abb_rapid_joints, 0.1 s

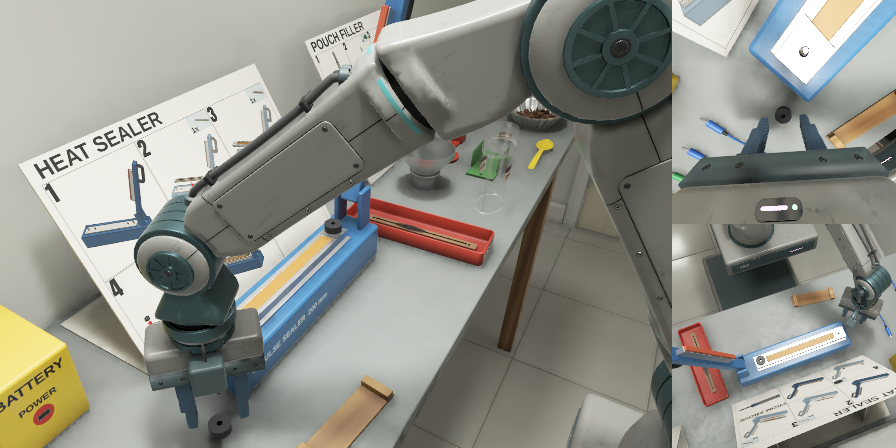R joints -19 26 3 104 -2 50 68, 516 180 42, 0 0 -100, -70 -71 0, 44. Torso joints 404. Camera 204 443 544, 43 -71 -55, -85 -52 0
MoveAbsJ [-19.4,25.5,2.8,104.4,-1.9,50.1,67.6], vmax, fine, tool0;
g_MoveTo 44.1;
Set_torso [403.8];

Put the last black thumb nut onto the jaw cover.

MoveAbsJ [-19.4,25.9,2.8,104.6,-1.9,49.5,67.6], vmax, fine, tool0;
